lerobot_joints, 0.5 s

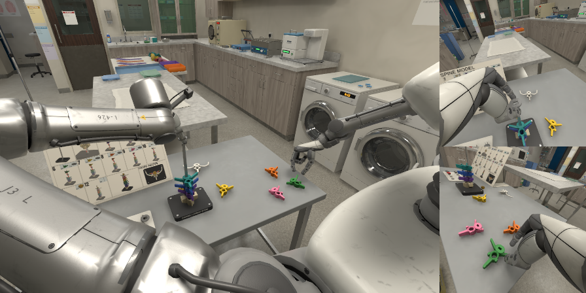R joints 85 87 -109 113 126 -19 -13, 559 -350 819, -18 30 -94, 86 51 0, 11, tips 15 31 135, 17 69 135, 7 47 80, -11 44 71. L joints 104 73 -98 127 62 -47 107, 638 129 1055, 5 -43 -90, -99 -10 0, 10, tips 15 -32 134, 17 -68 135, 7 -47 76, -11 -45 67. Torso joints 630. Base. Camera 21 287 1394, 77 -37 -51, -43 -90 0
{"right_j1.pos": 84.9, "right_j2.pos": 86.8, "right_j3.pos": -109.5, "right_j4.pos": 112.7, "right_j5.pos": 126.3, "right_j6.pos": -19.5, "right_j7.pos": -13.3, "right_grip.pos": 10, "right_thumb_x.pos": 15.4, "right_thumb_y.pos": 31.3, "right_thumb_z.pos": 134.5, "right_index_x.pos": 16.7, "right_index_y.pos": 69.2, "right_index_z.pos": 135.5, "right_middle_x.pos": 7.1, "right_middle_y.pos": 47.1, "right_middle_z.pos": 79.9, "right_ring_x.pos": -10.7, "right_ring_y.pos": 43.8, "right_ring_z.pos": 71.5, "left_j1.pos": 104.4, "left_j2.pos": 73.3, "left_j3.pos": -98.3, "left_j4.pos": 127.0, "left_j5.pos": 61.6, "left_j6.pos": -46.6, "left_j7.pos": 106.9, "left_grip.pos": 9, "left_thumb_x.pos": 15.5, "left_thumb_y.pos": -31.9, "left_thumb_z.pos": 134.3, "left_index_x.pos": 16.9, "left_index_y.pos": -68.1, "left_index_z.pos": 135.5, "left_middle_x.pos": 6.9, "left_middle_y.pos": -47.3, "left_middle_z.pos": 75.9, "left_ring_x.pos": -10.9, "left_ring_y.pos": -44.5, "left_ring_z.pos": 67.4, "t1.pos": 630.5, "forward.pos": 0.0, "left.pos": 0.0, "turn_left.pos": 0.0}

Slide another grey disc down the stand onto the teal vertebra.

{"right_j1.pos": 84.9, "right_j2.pos": 86.8, "right_j3.pos": -109.5, "right_j4.pos": 112.7, "right_j5.pos": 126.3, "right_j6.pos": -19.5, "right_j7.pos": -13.3, "right_grip.pos": 10, "right_thumb_x.pos": 15.5, "right_thumb_y.pos": 31.3, "right_thumb_z.pos": 134.5, "right_index_x.pos": 16.5, "right_index_y.pos": 69.1, "right_index_z.pos": 135.5, "right_middle_x.pos": 7.1, "right_middle_y.pos": 47.1, "right_middle_z.pos": 79.7, "right_ring_x.pos": -10.7, "right_ring_y.pos": 43.7, "right_ring_z.pos": 71.5, "left_j1.pos": 101.1, "left_j2.pos": 72.8, "left_j3.pos": -98.4, "left_j4.pos": 127.5, "left_j5.pos": 56.9, "left_j6.pos": -46.1, "left_j7.pos": 109.2, "left_grip.pos": 0, "left_thumb_x.pos": 15.9, "left_thumb_y.pos": -36.3, "left_thumb_z.pos": 133.5, "left_index_x.pos": 17.4, "left_index_y.pos": -64.0, "left_index_z.pos": 134.5, "left_middle_x.pos": 6.8, "left_middle_y.pos": -47.2, "left_middle_z.pos": 76.4, "left_ring_x.pos": -10.9, "left_ring_y.pos": -44.1, "left_ring_z.pos": 67.6, "t1.pos": 630.5, "forward.pos": -0.2, "left.pos": 0.0, "turn_left.pos": 0.0}
